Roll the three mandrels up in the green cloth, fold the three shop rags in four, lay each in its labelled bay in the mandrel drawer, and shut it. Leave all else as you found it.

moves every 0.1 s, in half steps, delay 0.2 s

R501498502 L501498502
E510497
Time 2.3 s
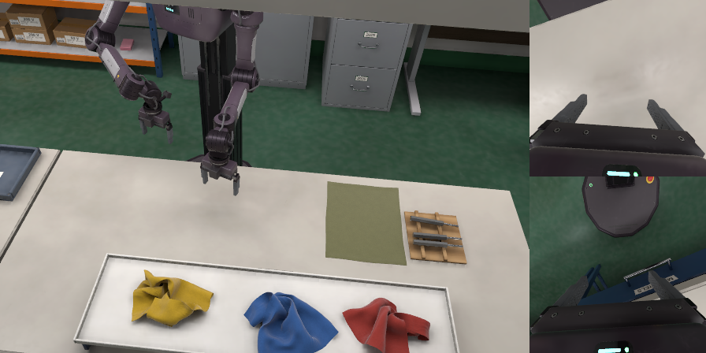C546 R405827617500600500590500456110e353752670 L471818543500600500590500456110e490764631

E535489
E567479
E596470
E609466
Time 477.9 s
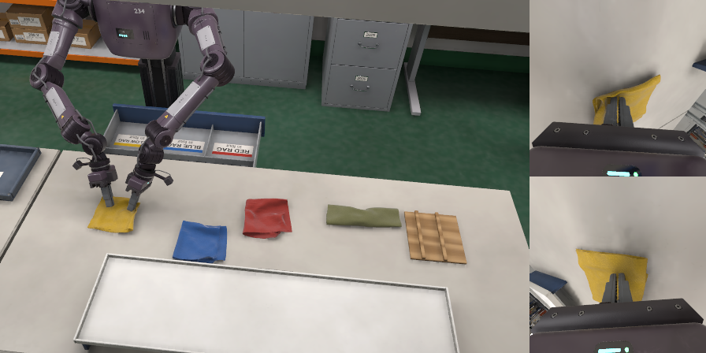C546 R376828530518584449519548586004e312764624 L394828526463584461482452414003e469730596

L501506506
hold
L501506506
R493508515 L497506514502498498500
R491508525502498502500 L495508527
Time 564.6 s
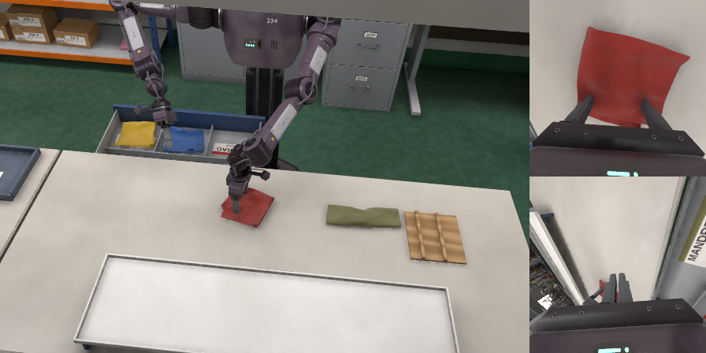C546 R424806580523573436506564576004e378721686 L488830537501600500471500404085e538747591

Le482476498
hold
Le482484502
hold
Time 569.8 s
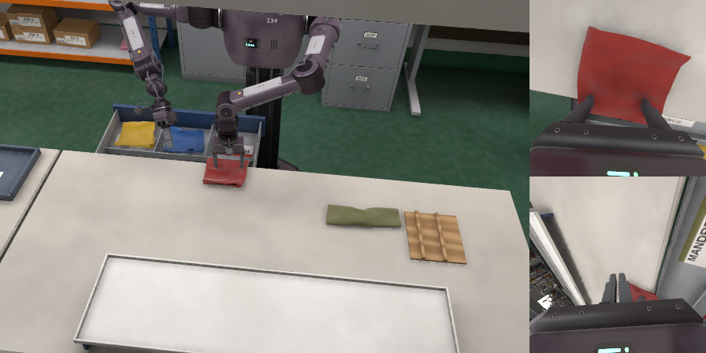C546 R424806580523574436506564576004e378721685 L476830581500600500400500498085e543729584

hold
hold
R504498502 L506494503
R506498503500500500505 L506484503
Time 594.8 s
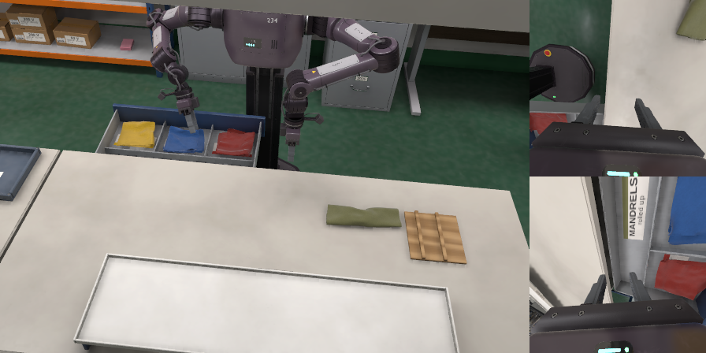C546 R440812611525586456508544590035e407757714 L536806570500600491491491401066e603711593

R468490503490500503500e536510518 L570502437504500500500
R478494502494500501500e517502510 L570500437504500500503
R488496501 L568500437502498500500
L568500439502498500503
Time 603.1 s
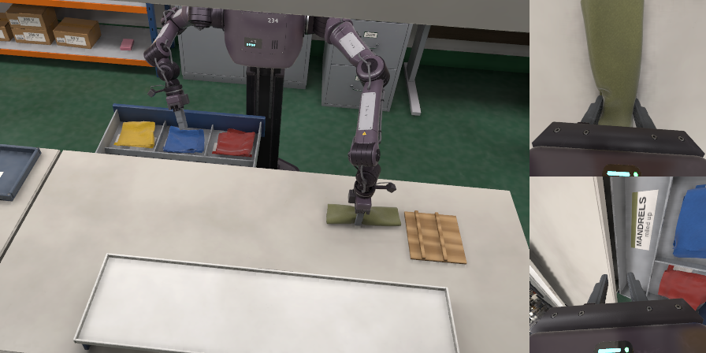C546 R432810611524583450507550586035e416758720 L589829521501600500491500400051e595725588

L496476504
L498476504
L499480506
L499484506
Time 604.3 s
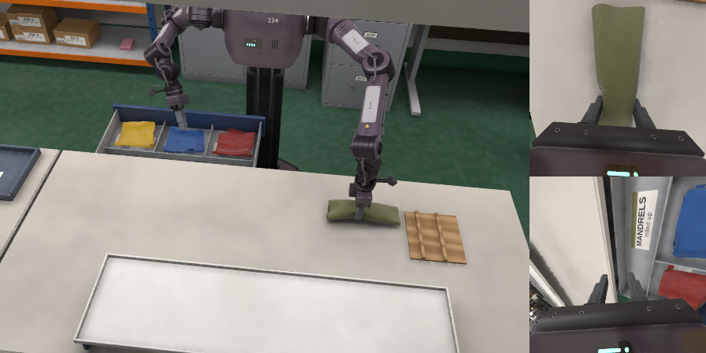C546 R432810611524583450507550586035e416758720 L588821522501600500491500400051e598721590

L489466511
L489468513
L485472516e507480505
L480474518
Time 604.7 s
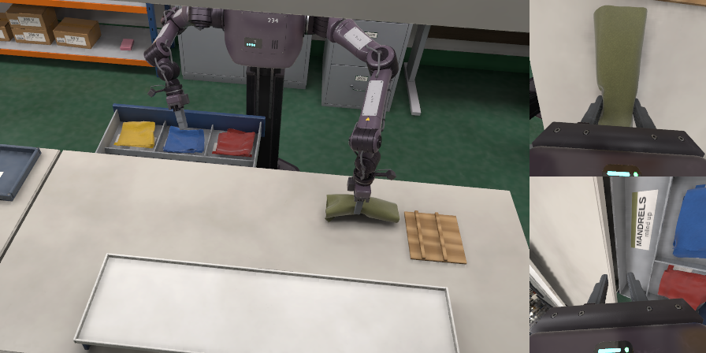C546 R432810611524583450507550586035e416758720 L587816524501600500491500400051e601718591

L474474523
L469476527498500500500
L461482534496500500500
L459484536
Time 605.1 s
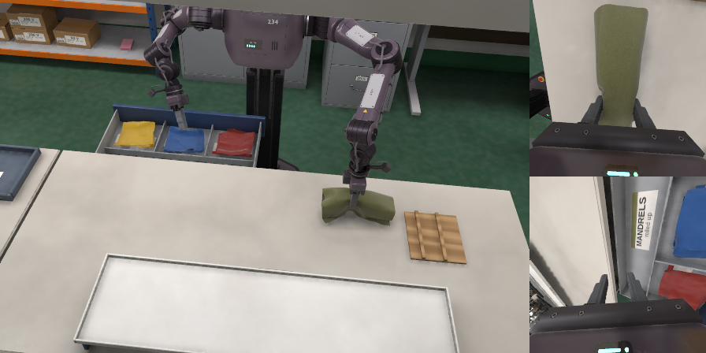C546 R432810611524583450507550586035e416759720 L581812528501600499491499400051e605714594

L457486536498500500500
L457486536498500500500
L459486536498500500500
L459486534496500500500
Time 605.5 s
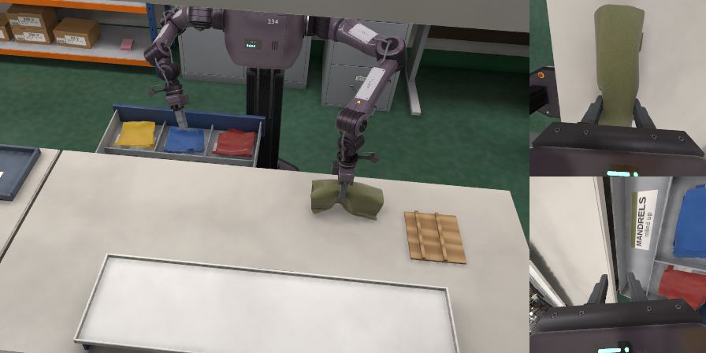C546 R432810611524583450507550586035e416759720 L571810537500600497491497400051e608713596

L457486534
L455486535498500500500e498492498
L455488535498500502500e496494496
L459488532498500500500e496496496
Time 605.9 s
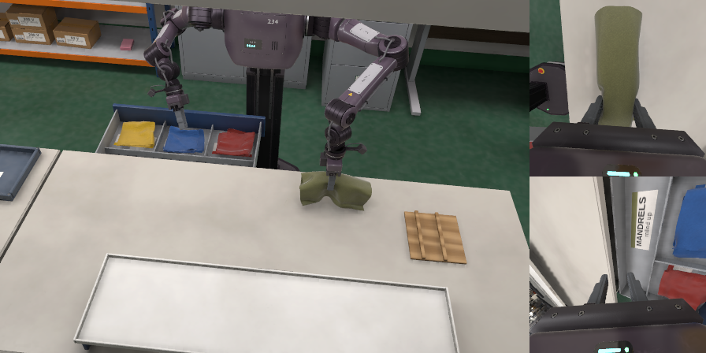C546 R432810611524583450507550586035e416759720 L563808543500600495492495400051e609713597

L469490527498500500500e494498497
L478488520e494496497
L489490511
L496494504
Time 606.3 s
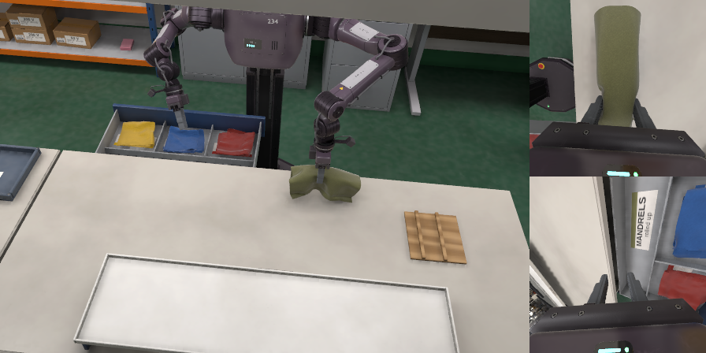C546 R432810611524583450507550586035e416759720 L555807549500600493492493401051e609712597

hold
hold
hold
hold
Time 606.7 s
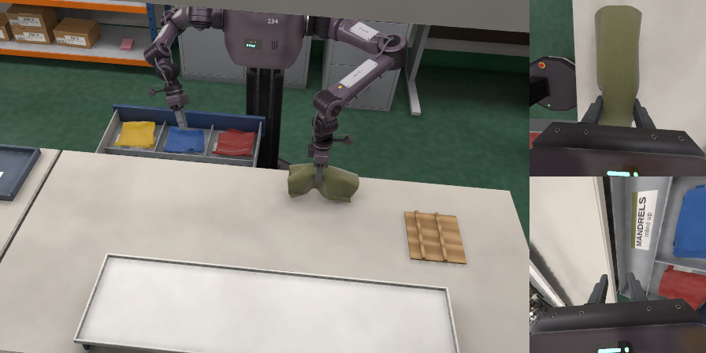C546 R432810611524583450507550586035e416759720 L555807549500600494492494401051e609712597

hold
hold
hold
hold
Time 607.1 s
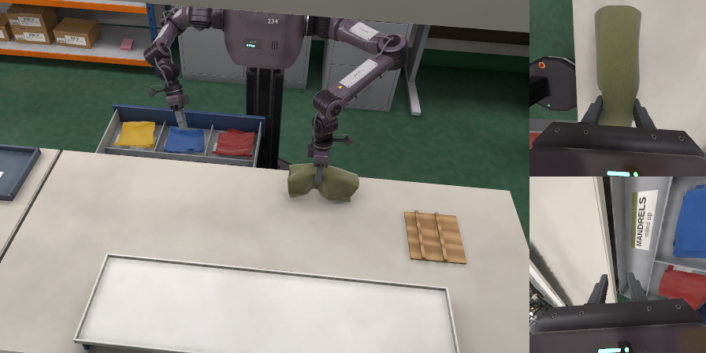C546 R432810611524583450507550586035e416759720 L555807549500600494492494401051e609712597

hold
B500499500
B500494500
B500486500
B500476500
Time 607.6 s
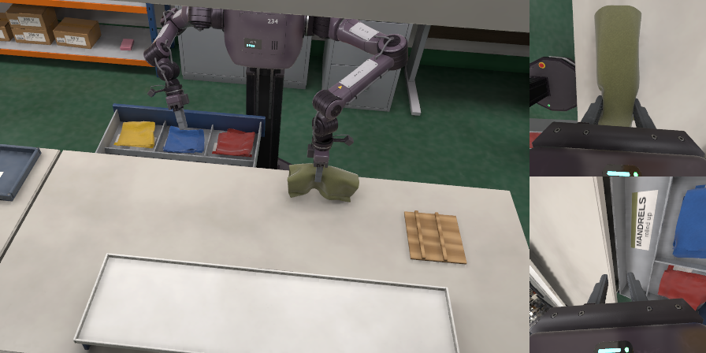C546 R431809611523583450507550586035e415759720 L554807549499600494492494401051e608712597

L492492503498500498500 B500467500
B501459500
B501452499
L498494502 B501447499
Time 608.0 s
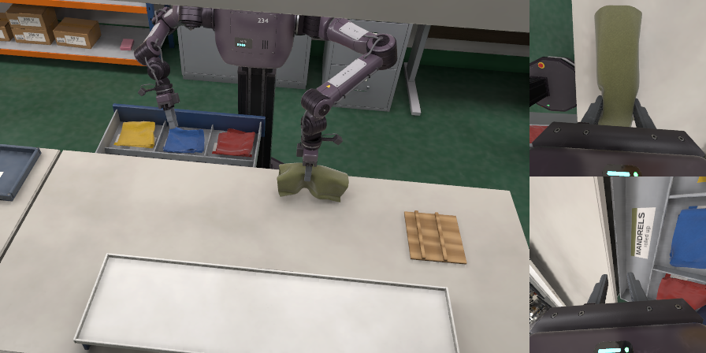C546 R415810613524583450507550586035e401759721 L538807550500600493492493401051e594712598

B500443500
B501439501
B501438500
B501438500
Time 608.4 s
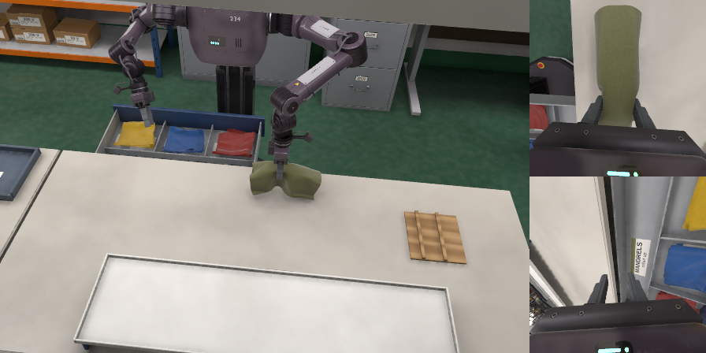C546 R389809615524583450507550586035e376759723 L512807553500600493492493401051e569712600

B500439500
B500441500
B501446499
B501451500
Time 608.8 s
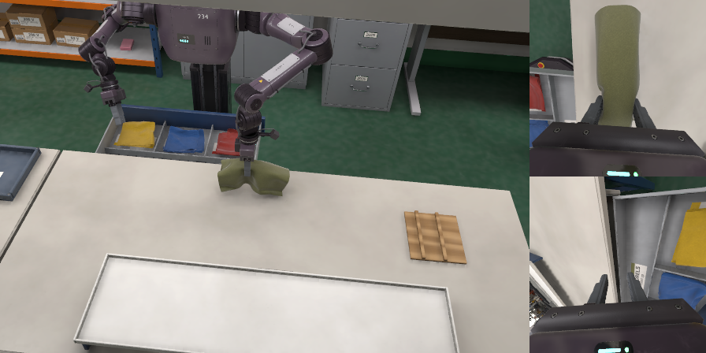C546 R365810617524583450507550586035e349759726 L488807555500600493492493401051e542712603

B500458500
B500466500
B501475500
B500483500
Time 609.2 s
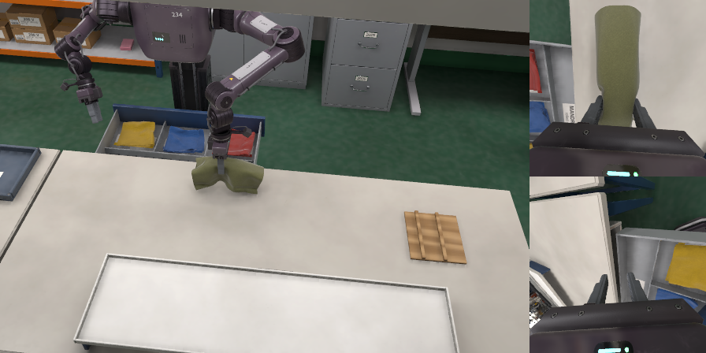C546 R345810619524583450508550586035e330759728 L467806557500600493492493401051e523712605

B500492500
hold
hold
hold
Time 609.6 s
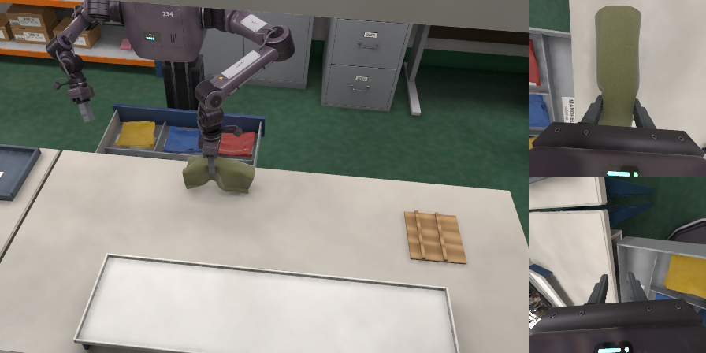C546 R342810620524583450507550586035e326759728 L464807557500600493492493401051e519712605

hold
hold
hold
hold
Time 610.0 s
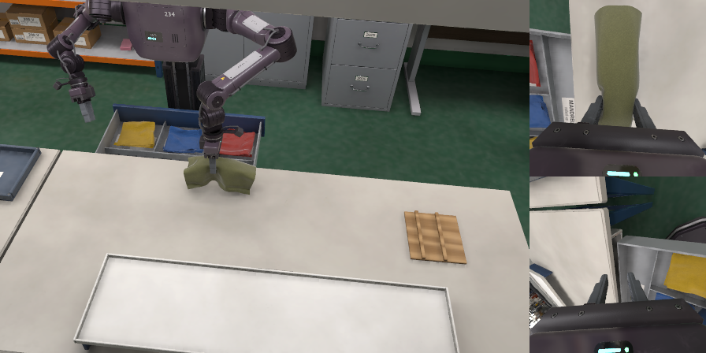C546 R342810619524583450507550586035e326759728 L465807557500600493492493401051e519712605

hold
hold
hold
hold
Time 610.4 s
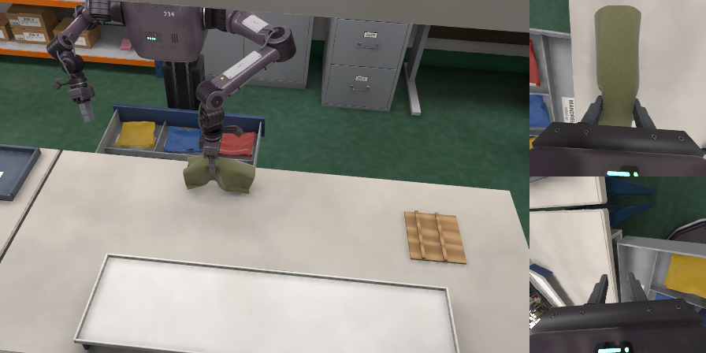C546 R342810619524583450507550586035e326759728 L465807557500600493492493401051e519712605

hold
hold
L493494513
L485494526498500500500
L474494539
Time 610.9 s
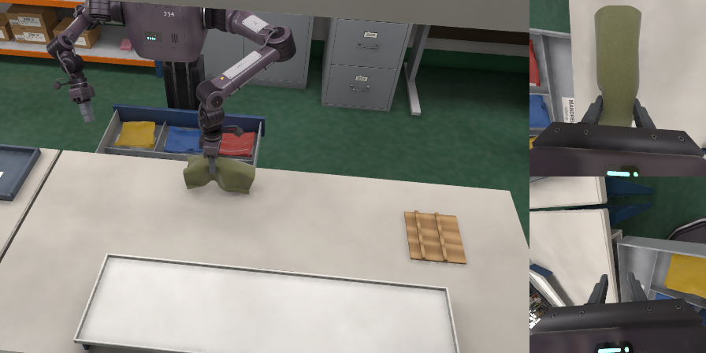C546 R342810619524583450507550586035e326759728 L464807558500600493492493401051e519712605

L467494548498500500500
L465496554498502500500
L467498556496502500500
L467498554
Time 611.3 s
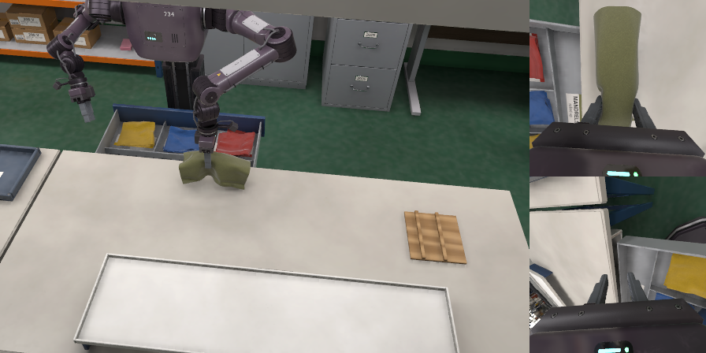C546 R342810619524583450507550586035e326759728 L458807566500600491491491401051e519712605

L469496551498500500500
L469496553498500500500
L467498556e487498489
L467498554498500500500e480498486
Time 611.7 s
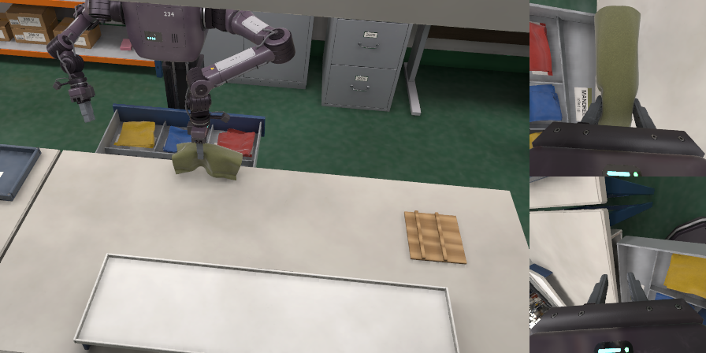C546 R342810619524583450507550586035e326759728 L450807579500599489491489401051e517714604

L467498552496502500500e478500484
L467500552e472504481
L467502552498500500500e462492478
L471506551e458484478
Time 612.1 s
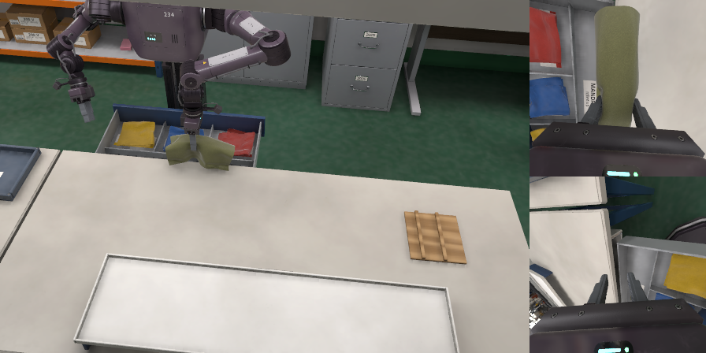C546 R342810619524583450507550586035e326759728 L443808590499599487490487401051e512714600

L473508549e462492480
L475512547e460506480
L477516547e456514480
L475514547e456516482
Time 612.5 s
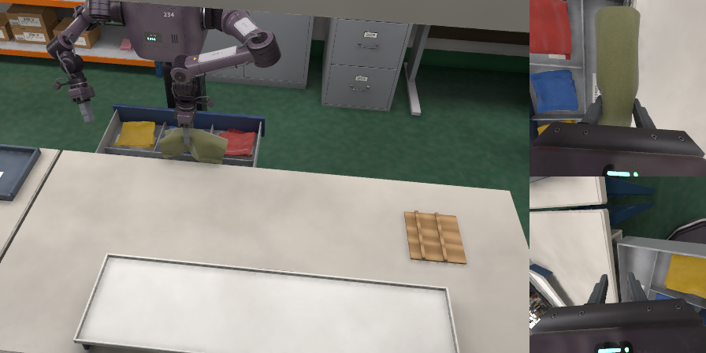C546 R342810619524583450507550586035e326759728 L437810599499599486490486401051e502713595

L473512547e452516483
L473512547e448514485
L475512547e442506486
L476514545e436494488
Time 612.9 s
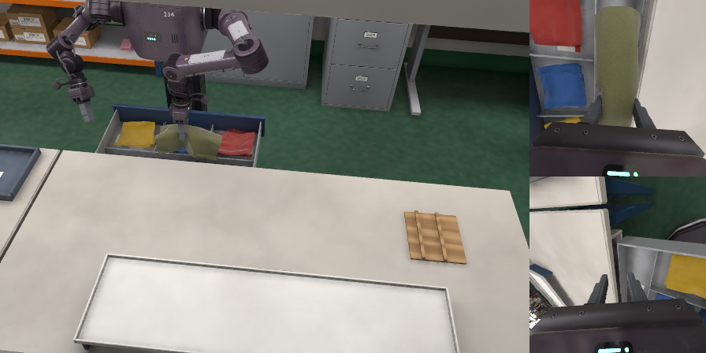C546 R342809619524583450507550586035e326759728 L431814609499599486490486401051e491717591

L478514542e439500490
L482518540e449514493
L486520538
L489522533
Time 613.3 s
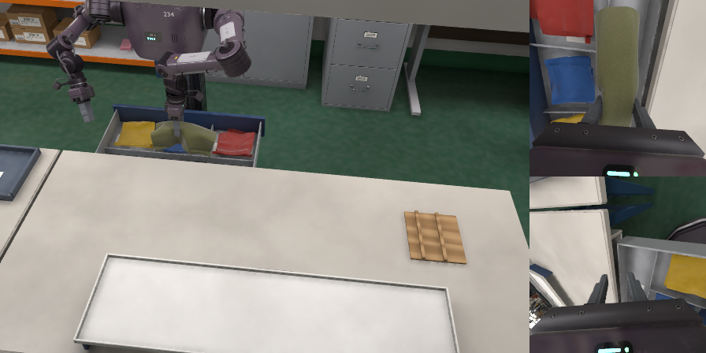C546 R342810619524583450507550586035e326759728 L425819619499599486490486401051e478719589

L493522529498500502500
L495526527
L497528526
L496528524
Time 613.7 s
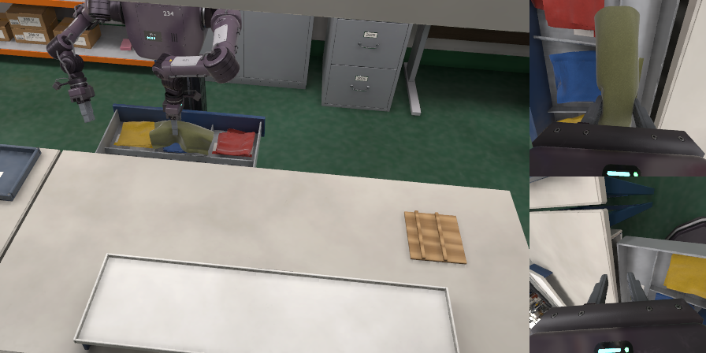C546 R342810620524583450507550586035e326759728 L422826626498599485491485402051e470725589

L496526522498500500500
L498520520
L500512516
L501504510
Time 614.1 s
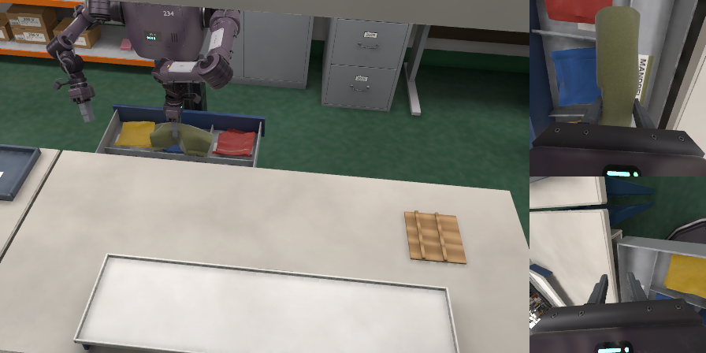C546 R342810619524583450507550586035e326759728 L422832630499599485490485402051e465731590

hold
hold
hold
hold
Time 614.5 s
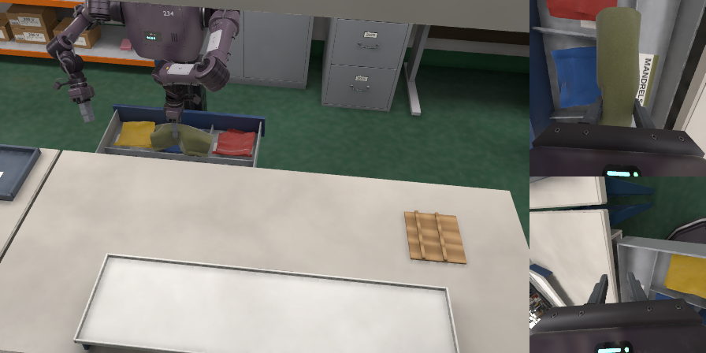C546 R342810619524583450507550586035e326759728 L421833632498599485491485402051e465733591

L504496502
hold
L504496502
hold
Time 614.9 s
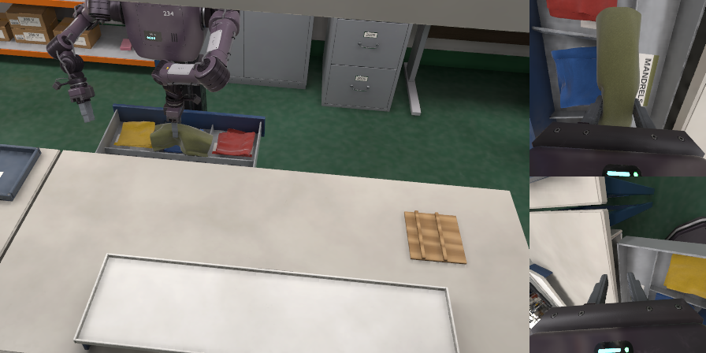C546 R342810619524583450507550586035e326759728 L422833632498599485491485402051e465733591

hold
L502494502498500500500
hold
hold
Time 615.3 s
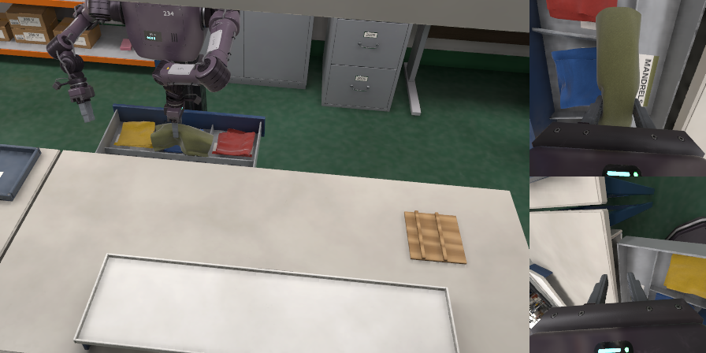C546 R342810619524583450507550586035e326759728 L422833632498599484491484402051e465733591

hold
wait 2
R504500502501498494500
R506502499503494488500
R506504499506492483500
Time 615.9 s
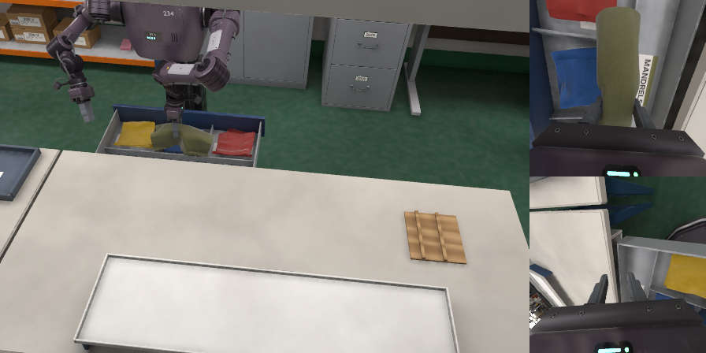C546 R342810619526583451508549587035e325759727 L422833632498599484491484402051e465733591

R508504497508490477500
R510504497508488475500
R510502499508488475500e454490466
R510502499509490473500e446478467 L502496502
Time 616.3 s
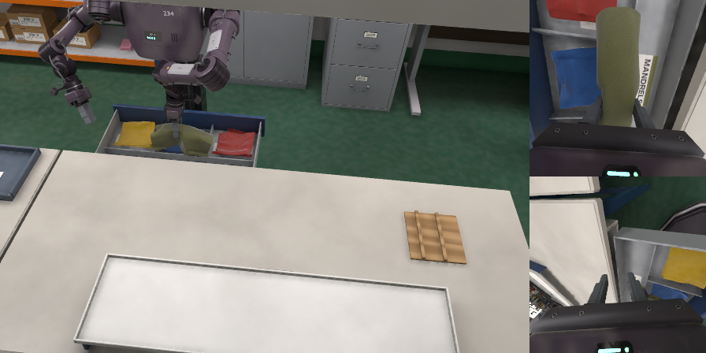C546 R343811619542580457509543590035e318760721 L422833632498599484491484402051e465733591

R508504499509490473500e452480465
R508502499508488475500e456478462
R510502499508488475500e456474462
R508502499506492481500e467482467
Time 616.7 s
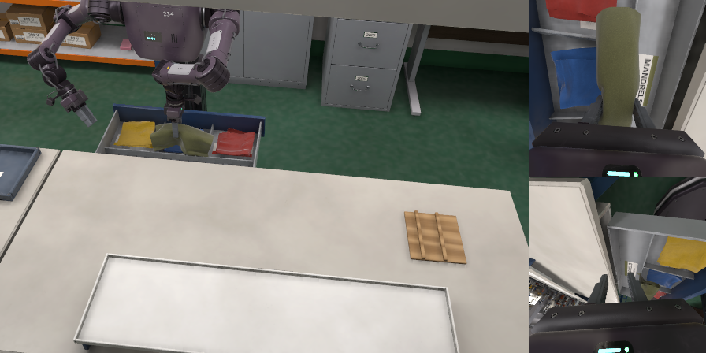C546 R345812618563571468509534594035e308755714 L422833631498599484490484402051e465733591

R504500500505494487500
R504498502501496492500
hold
hold
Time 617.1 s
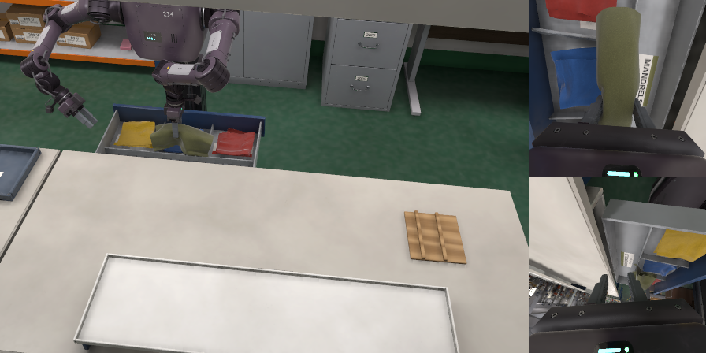C546 R346812617570566473508531595035e303752709 L422833631498599484491484402051e465733591

R500498502
hold
hold
R504498502
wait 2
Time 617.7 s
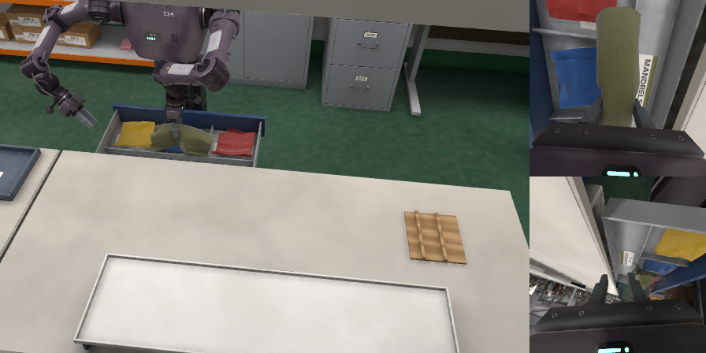C546 R346812617570566473508531595035e303753709 L422833631498599484491484402051e465733591

R502498502
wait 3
Le514518503
Le527532505
L502496502e525534508
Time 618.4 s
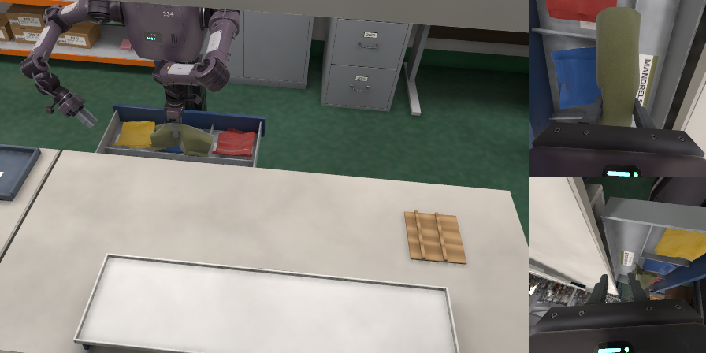C546 R346812617570566473508531595035e303753709 L422833632498599484491484402051e466735591

L503498506502500498500e511526507
L501498514502500496500e497522506
L502500522501500494500e484516506
L502502524503500494500e479514506
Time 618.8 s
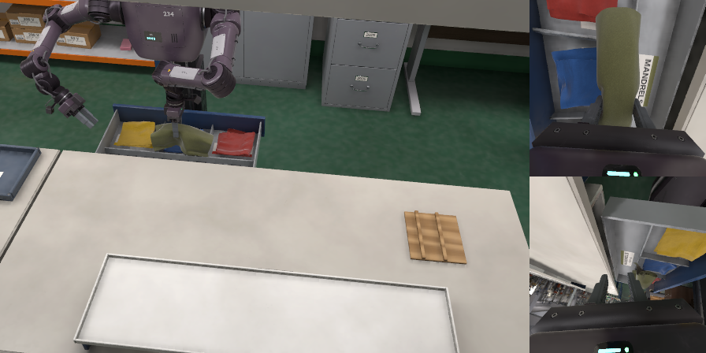C546 R346812617570566473508531595035e303753709 L422834632499599485490485402051e469741592

L504504524505500491500e483520508
L504506522503498494500e489524511
L504512518502498496500e495526511
L505516512500500496500e497524510
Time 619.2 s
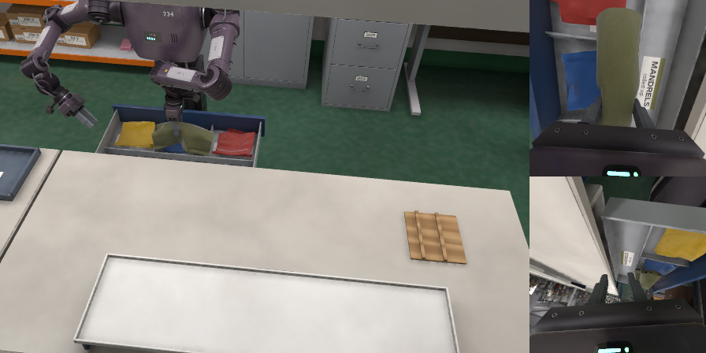C546 R346812617570566473508531595035e303752709 L422835637505599488490489401051e466746594

L503516506e490510505
L500516502498500498500e484498500
L500516498e484492498
L501514492496500500500e488488497
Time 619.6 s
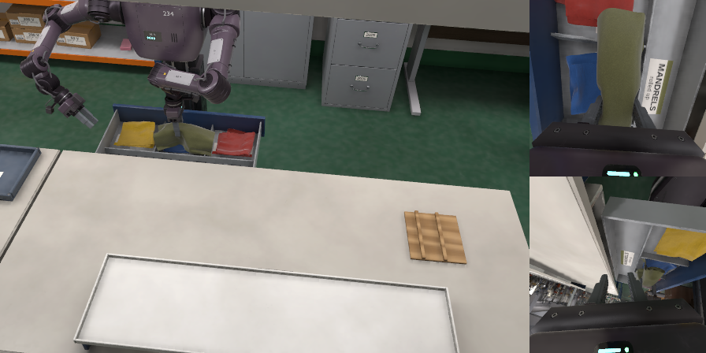C546 R346812617570566473508531595035e303753709 L423839639507599488490489401051e464749596

L500510484496500500500e491484495
L500506478496500500500e495482494
L499504474496500500500e501484494
L499504474496500500500e506490495
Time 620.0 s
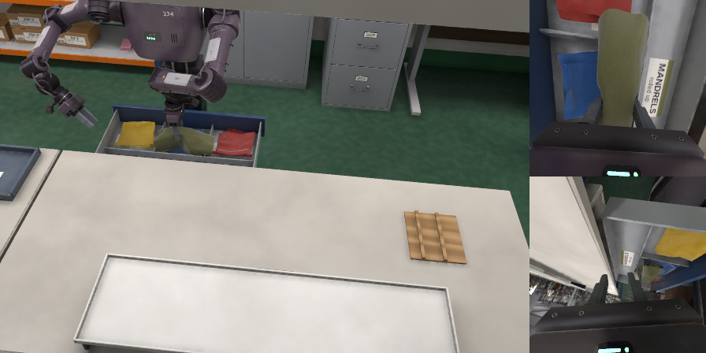C546 R346812617570566473508531595035e303752709 L422843636508599486490486401051e462746595

L499502474496500500500e508492495
L499500472496500500500e508492495
L499502472496500500500e508492495
L499502474496500500500e506492497
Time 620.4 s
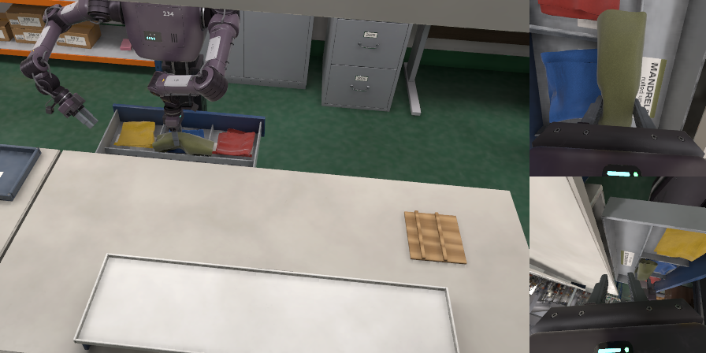C546 R346812617570566473508531595035e303753709 L422845629507598483490483402051e463745594

L500500480496500500500e504494498
L501498488e502496498
L502498496498500500500e500496498
hold
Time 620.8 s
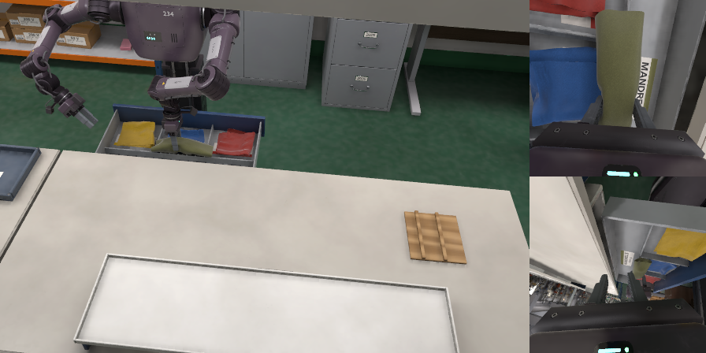C546 R346812617570566473508531595035e303753709 L421846624507598481490481402051e465744593

hold
hold
hold
L499496494
